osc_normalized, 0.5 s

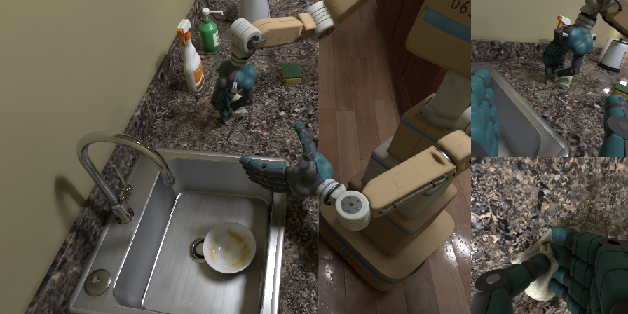R 551 -465 934, 18 -17 -97, 71 -66 24, 0, tips 0 -12 177, 43 14 183, 14 14 183, -14 14 183, -43 14 183. L 595 -168 989, 0 -99 -11, -97 -2 23, 156, tips 0 97 180, 43 -93 183, 14 -93 183, -14 -93 183, -43 -93 183. Camera 974 258 1650, -32 -56 -77, -81 58 -8

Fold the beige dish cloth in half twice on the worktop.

[-0.033, 0.033, 0.020, -0.010, -0.014, 0.002, 1.00, 0.000, 0.000, 0.000, 0.000, 0.000, 0.000, 0.000, 0.000, 0.000, 0.000, 0.000, 0.000, 0.000, 0.000, 0.000, 0.000, 0.000, 0.000, 0.000, 0.000, 0.000, -1.00, 0.000, 0.000, 0.000, 0.000, 0.000, 0.000, 0.000, 0.000, 0.000, 0.000, 0.000, 0.000, 0.000, 0.000, 0.000]
